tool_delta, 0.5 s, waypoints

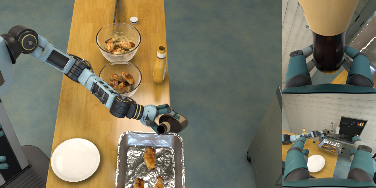R -401 1034 586, 94 7 33, 34 -13 -93, 112, tips 19 -66 131, 19 66 131, -19 66 131, -19 -66 131. L 156 1273 839, 93 36 -6, -34 79 -52, 44, tips 19 30 130, 19 -30 131, -19 -30 131, -19 29 131. Camera 1438, 2 79 61, 100 -3 0

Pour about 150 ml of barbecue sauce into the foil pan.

R500500500500500500500 L559533515502532535485t500472490i500541481m500541481r500460482
